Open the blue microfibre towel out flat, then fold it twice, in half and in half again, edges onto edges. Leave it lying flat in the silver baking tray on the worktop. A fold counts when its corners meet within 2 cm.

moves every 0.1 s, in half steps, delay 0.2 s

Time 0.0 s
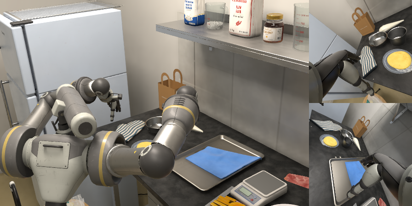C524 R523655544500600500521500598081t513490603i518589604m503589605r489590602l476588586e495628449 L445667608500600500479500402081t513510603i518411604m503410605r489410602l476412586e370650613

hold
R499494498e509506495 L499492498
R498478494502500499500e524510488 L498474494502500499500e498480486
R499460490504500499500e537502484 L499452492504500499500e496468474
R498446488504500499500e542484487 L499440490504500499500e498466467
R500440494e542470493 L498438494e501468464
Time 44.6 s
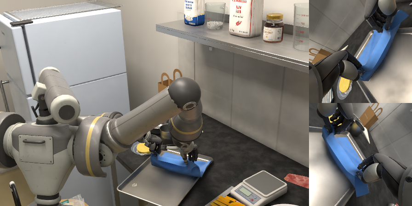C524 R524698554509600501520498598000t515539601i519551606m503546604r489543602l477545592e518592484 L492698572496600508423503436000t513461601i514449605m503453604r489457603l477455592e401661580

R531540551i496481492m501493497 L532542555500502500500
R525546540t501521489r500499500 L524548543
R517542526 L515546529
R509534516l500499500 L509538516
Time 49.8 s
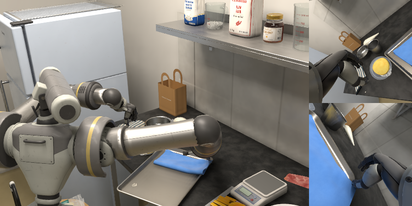C524 R548705577526592529517466592036t513515605i518563605m503563605r489563602l477565592e531624482 L461670595497599513451510413036t512485604i518437605m503436605r489436603l477434592e376633594

R454478502498558513500t500501500 L425486507490484503500
R449476504498560513500t500501500i500502500m500501500 L433490507497486503500
R444474501498560513500i500501500e498494547 L428488504501486502500
R442478502498560513500t500499500i500501500m500502500r500501500l500501500e497496562 L420486505500486500500e430482497
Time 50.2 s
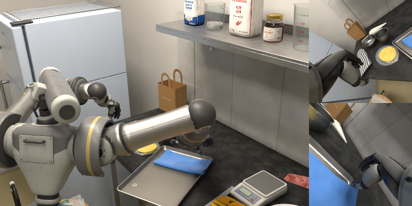C524 R540699577528594520549468581038t513513605i518564605m503564606r489565602l477567592e529614489 L443667596494600505462502408037t512485604i518436605m503436605r489435603l477434592e362632596

R442482508498560513500i500501500e489488583 L414486508500484500500e421460489
R441488512498560513500e477478600 L414486508500484500500e421456483
R440494515498560513500e466474610 L424488505498484501500e432474484
R439498519498560513500 L439492505499488503500e446490488
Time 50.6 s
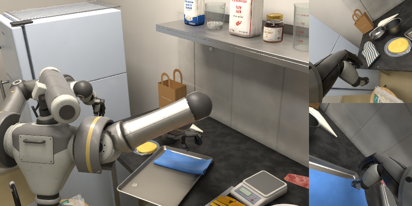C524 R528694578525597507582475552040t513513605i518565605m503566606r489566602l477567592e528612502 L426664597493600505472503404037t512485604i518436605m503436605r489435603l477434592e348628595

R440504523498560513500 L463496503
R443510525498562513500 L488498502500498500500
R445514524500560513500e465520580
R447520523500560513500e476534564
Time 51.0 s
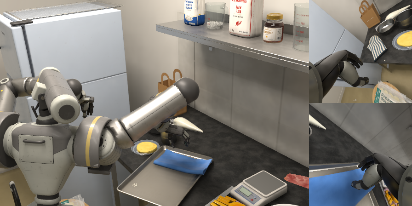C524 R515695582516599497598484511041t513513605i518566605m503566606r489566602l477567592e521608524 L415662598492600504479503402037t512485604i518436605m503436605r489435603l477434592e336624593

R457530518499560515500e480540555
R469536514498558513500e481536546
R480536510499548511500
R490530507499534509500
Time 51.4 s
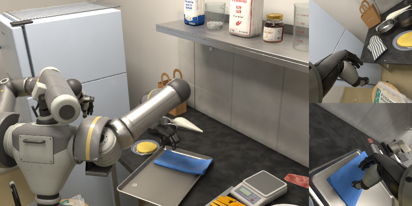C524 R504701587502600492592495462041t513513605i518566605m503566606r489566602l477567592e513616542 L415662598493600504479503402037t512485604i518436605m503436605r489435603l477434592e336624593

R497516503499518504500
L499500498
R500500500
hold
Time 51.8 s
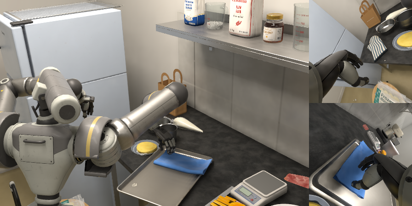C524 R502705588497600491585497448041t513513605i518566605m503566606r489566602l477567592e512619545 L415662598492600504479503402037t512485604i518436605m503436605r489435603l477434592e336624593

hold
hold
R502516499
R502534499
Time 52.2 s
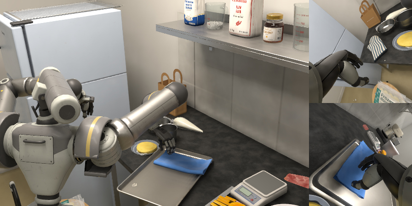C524 R502705588497600491585497448041t513513605i518566605m503566606r489566602l477567592e512619545 L415662598492600504479503402037t512485604i518436605m503436605r489435603l477434592e336624593

R502542499
R502538499
R501522497
Rt500503500i500498500m500498500r500498500
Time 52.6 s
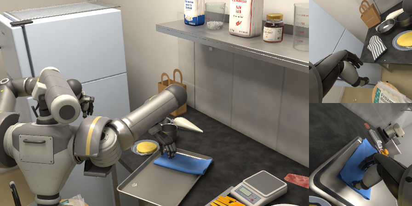C524 R502712588498600491585497448041t513513605i518566605m503566606r489566602l477567592e512622547 L415662598492600504479502402037t512485604i518436605m503436605r489435603l477434592e336624593

R501504497t501506499r500495500l500496500
R504504499500500500500t501515497i500492499m500496499r500494500l500494500
R506504498t502526493i500487497m500493498
R505504496t503529490i500484496m500491497r500496500l500496500
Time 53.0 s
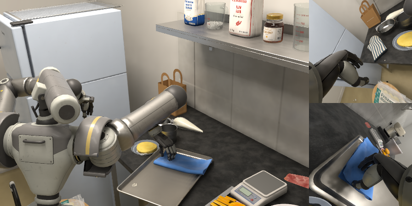C524 R503713587497600491585498448036t512515604i518564605m503565606r489563602l477565592e512623547 L415662598493600504479503402037t512485604i518436605m503436605r489435603l477434592e336624593

R505502496t503522492i499486496m500491498r500496500l500495500
Rt502513495i499489497m500493499r500494500l500494500
R504498499i499488497m500494499r500495500l500495500
R505500496t501511496i500487497m500494499r500496500l500496500
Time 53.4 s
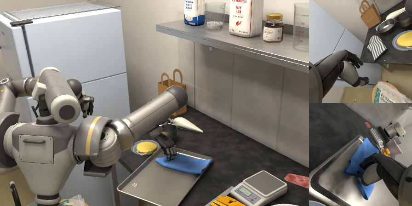C524 R504713587497600491585498448004t514539599i517555604m503556603r489556602l476558592e512624546 L415662598493600504479503402037t512485604i518436605m503436605r489435603l477434592e336624593

R505500496t502512495i500485496m501493499r500496500l501496500
R503500497t502513494i500485495m501493498
R504500499t502514493i499484494m501492497r500496500l500497500
R504502499i499483494m500492497
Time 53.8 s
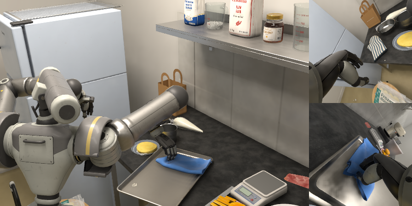C524 R504713586497600491585498448003t514539600i518554605m504554604r489551602l477553592e513623546 L415662598493600504479503402037t512485604i518436605m503436605r489435603l477434592e336624593

R504502499t501515492l500498500
R503500497m500492497
R503500497t502516492m500491497r500499500
R503502497
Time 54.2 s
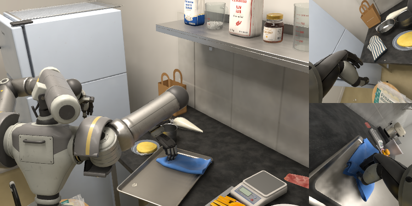C524 R505713586497600491585498448002t514539600i517554605m503553604r489549602l477551592e513623545 L415662598493600504479503402037t512485604i518436605m503436605r489435603l477434592e336624593

Ri500483494l500499500
R502500499i500482494r500499500
Rm501491497
Rt502517492i499482493r500498500l500499500
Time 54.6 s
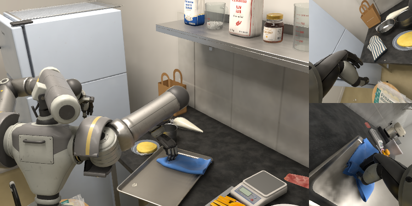C524 R506713585497600491585498448002t514539600i517554606m503553605r489548602l477550592e513623545 L415662598493600504479503402037t512485604i518436605m503436605r489435603l477434592e336624593

R500502500t502518491i499482493
Ri499481493m500490496l500498500
hold
R501502502r500499500
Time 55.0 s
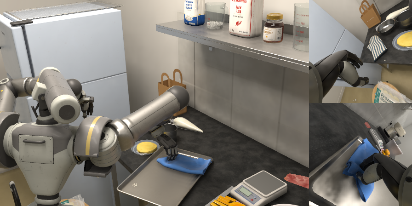C524 R506713585497600491585498448002t515538600i518554606m503553605r489547602l477549592e513623545 L415662598493600504479503402037t512485604i518436605m503436605r489435603l477434592e336624593

R503498510500506500500t502519490m501490496
R505492517500512500500
R507492523500514500500
R507492521500514500500i498480492r500499500
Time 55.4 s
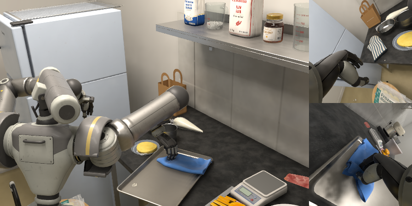C524 R506712587497600491583498444002t515538601i518554606m503552606r489546603l477547592e513623546 L415662598492600504479503402037t512485604i518436605m503436605r489435603l477434592e336624593

R507490517500510500500
R507484508500506500500t502519490
R512468498
R519452488
